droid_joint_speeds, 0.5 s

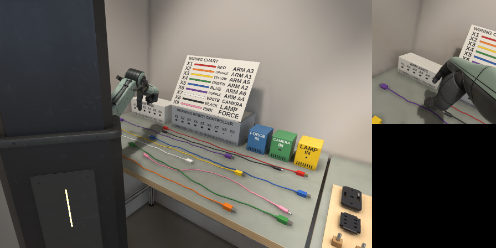R joints 43 -4 128 12 -70 12, 499 -277 148, 42 5 -91, 64 -73 25, 31, tips 20 19 149, 20 86 150, 8 52 89, -14 49 80. Torso joints 702. Base. Camera -678 -115 493, 89 -30 -36, -30 -95 4

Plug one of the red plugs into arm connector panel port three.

[0.63, 0.28, -0.58, 0.56, -0.18, -0.31, 0.91, 0.001, 0.020, -0.002, 0.003, -0.017, -0.004, 0.000, 0.000, -0.002, 0.000, 0.000, -0.003, 0.000, 0.000, 0.000, 0.000]
